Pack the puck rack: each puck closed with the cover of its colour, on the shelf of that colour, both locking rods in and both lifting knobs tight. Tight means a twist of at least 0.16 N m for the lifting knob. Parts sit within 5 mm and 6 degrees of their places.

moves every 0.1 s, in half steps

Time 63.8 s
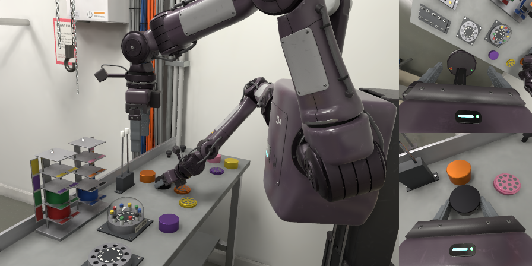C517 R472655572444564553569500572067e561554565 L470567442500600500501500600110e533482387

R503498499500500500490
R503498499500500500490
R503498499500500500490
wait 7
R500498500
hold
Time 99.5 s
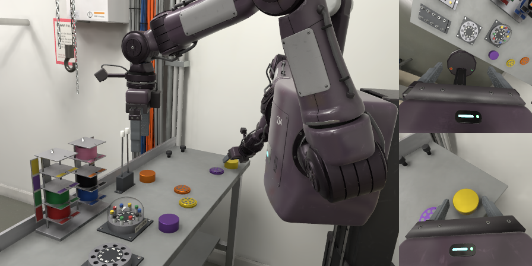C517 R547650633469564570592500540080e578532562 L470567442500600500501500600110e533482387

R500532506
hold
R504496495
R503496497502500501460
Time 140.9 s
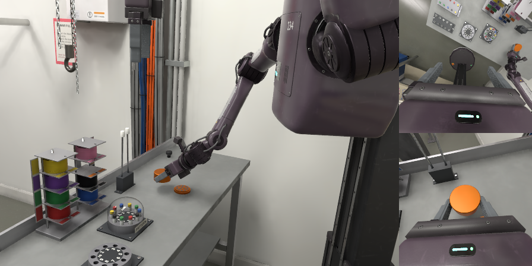C517 R474643560435565540552500585066e551531558 L470519442500600500501500600110e533434387

R565498418499494502500
R555498428499494502500
R544500443
R525500468502498501500
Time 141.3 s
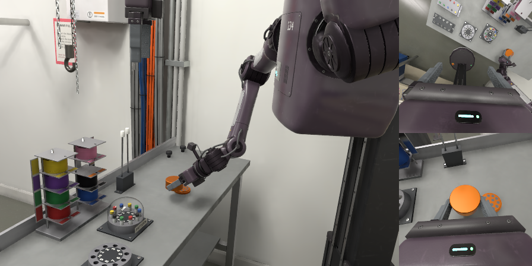C517 R486643545433565537549500587066e554534558 L470519442500600500501500600110e533434387

R508498490
hold
hold
hold
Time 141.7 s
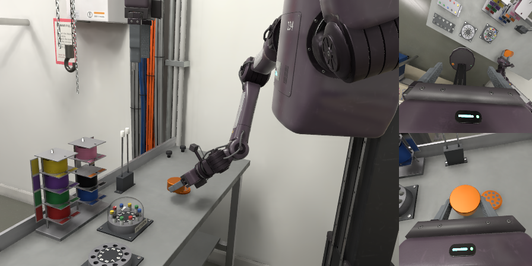C517 R486643544433564537548500587066e554535557 L470519442500600500501500600110e533434387

hold
hold
R512500529
R520504561
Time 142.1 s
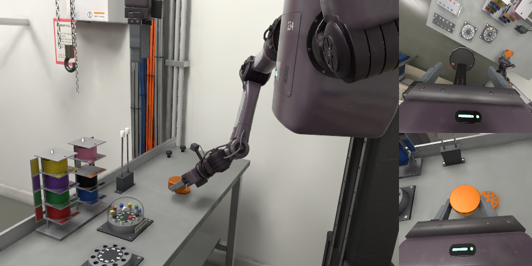C517 R487643546433564537549500587066e554534558 L470519442500600500501500600110e533434387

R524506580
R526508582
R519520557
R509534524
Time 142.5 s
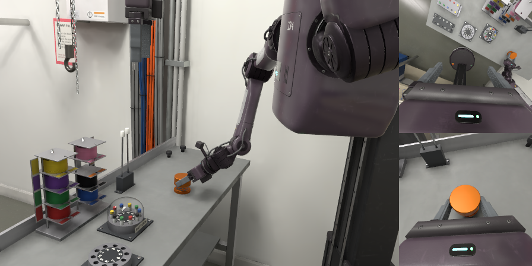C517 R492648563433564537548500588066e556531559 L470519443500600500501500600110e533434387

R503536503
R501530498499500497500
R501528498
R503526499499500497500
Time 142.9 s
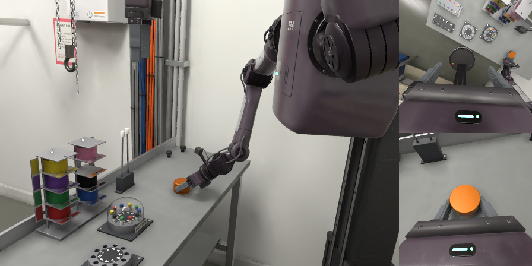C517 R491653563433564538549500587066e555536557 L470519442500600500501500600110e533434387

R506528496
R506524496
hold
hold
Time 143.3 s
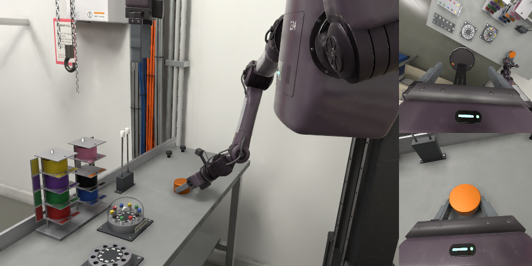C517 R491654563433564538549500587066e555538556 L470519442500600500501500600110e533434387

R506488496
R502452492499498497500
R486420485501498503500
R476416465
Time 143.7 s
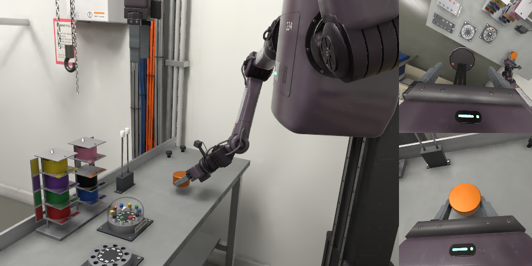C517 R490644561433565536548500588065e557530560 L470519443500600499501501600110e533434387

R457430444501498503500
R443450429501496503500
R435460424e476504496
R434462426500496500500
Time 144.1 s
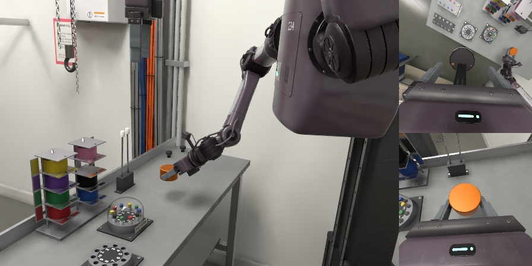C517 R477633546432564535546500589065e554526561 L470519442500600500501500600110e533434387

R436462426
R440460426499496502500
R439460423499496502500
R439460423500496500500
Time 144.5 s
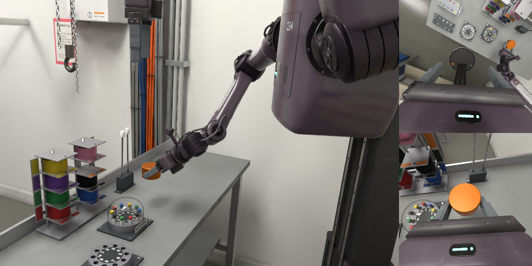C517 R463625530431564533544500590065e549530559 L470519442500600500501500600110e533434387

R438460425500496500500
R438462425
R438462425500496500500
R440462428
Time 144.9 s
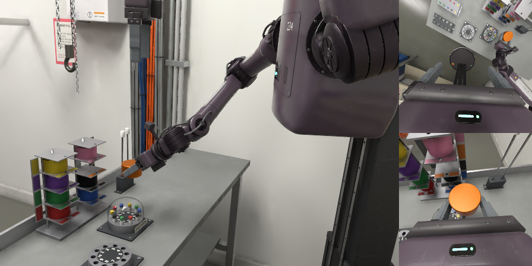C517 R449617513430565531541500591065e541535554 L470519442500600500501500600110e533434387

R449466437
R460472449499498502500
R480484470
hold
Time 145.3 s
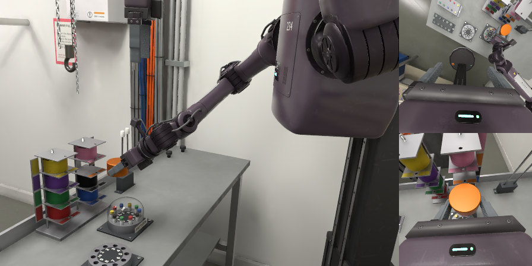C517 R441612505430564531540500592065e535540549 L470519442500600500501500600110e533434387

hold
hold
hold
hold
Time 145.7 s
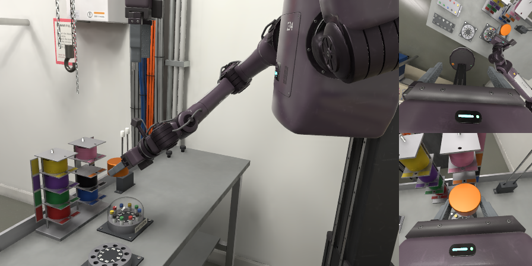C517 R441612505430564530540501592065e535540549 L470519442500600500501500600110e533434387

hold
hold
R486504504
R471512512
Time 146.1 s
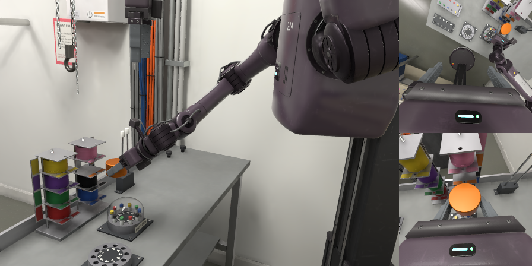C517 R439614506430564531540500592065e535540549 L470519442500600500501500600110e533434387

R467514512
R472512510501498498500
R484504505
R495498503
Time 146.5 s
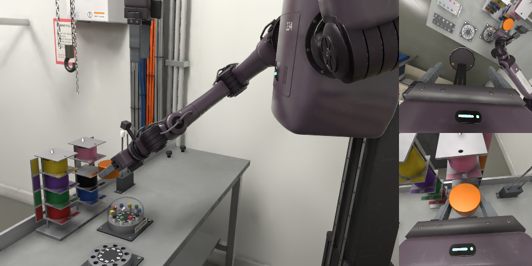C517 R433616508430565530539500592065e533542546 L470519442500600500501500600110e533434387

R485496506
R466496514
R454498519
R454500519
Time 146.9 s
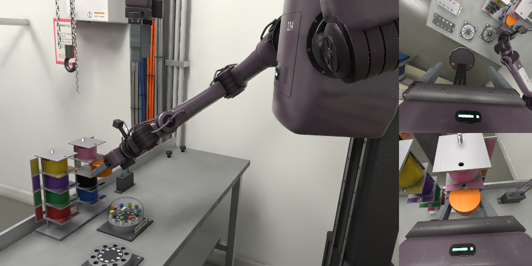C517 R427616511430565530540500592065e531543544 L470519442500600500501500600110e533434387

R463500515
R475502511501500503511
R490500505
R500500500500500500500
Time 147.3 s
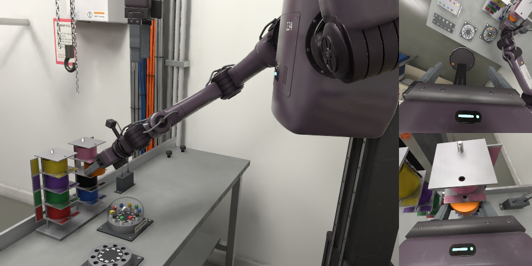C517 R420617514429564530539500592065e528544542 L470519442500600500501500600110e533434387

hold
hold
hold
hold
